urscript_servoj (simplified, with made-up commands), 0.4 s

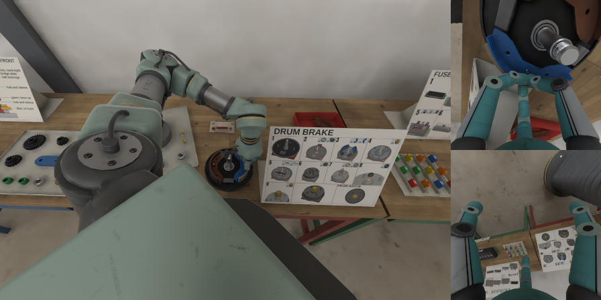R joints -10 123 25 109 -91 110 83, 362 -406 458, 0 0 -100, 0 100 0, 142, tips 0 -82 147, 71 41 147, -71 41 147. L joints 72 59 -98 126 -142 89 147, 379 267 97, 7 -1 -100, -21 98 -3, 1, tips 0 7 144, 7 2 140, -6 -9 145. Torso joints 491. Base. Head 48 54. Camera 74 54 677, 39 44 -81, 74 -67 0
right: servoj([-0.1709, 2.1388, 0.4304, 1.8948, -1.5955, 1.9257, 1.4513])
right: rq_move(0)
right: set_thumb([0.000, -0.082, 0.147])
right: set_index([0.071, 0.041, 0.147])
right: set_middle([-0.071, 0.041, 0.147])
left: servoj([1.2651, 1.0291, -1.7165, 2.2027, -2.4698, 1.5556, 2.5706])
left: rq_move(253)
left: set_thumb([0.000, 0.007, 0.144])
left: set_index([0.007, 0.002, 0.140])
left: set_middle([-0.006, -0.009, 0.145])
set_torso([0.491])
set_base([0.000, 0.000, 0.0000])
set_head([0.8364, 0.9420])

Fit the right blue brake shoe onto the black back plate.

right: servoj([-0.1687, 2.1378, 0.4296, 1.8961, -1.5962, 1.9268, 1.4512])
left: servoj([1.2494, 1.0265, -1.7197, 2.1954, -2.4798, 1.5448, 2.5755])
left: rq_move(208)
left: set_thumb([0.000, -0.016, 0.127])
left: set_index([-0.017, 0.009, 0.121])
left: set_middle([0.021, 0.018, 0.116])
set_base([0.000, 0.000, -0.0005])
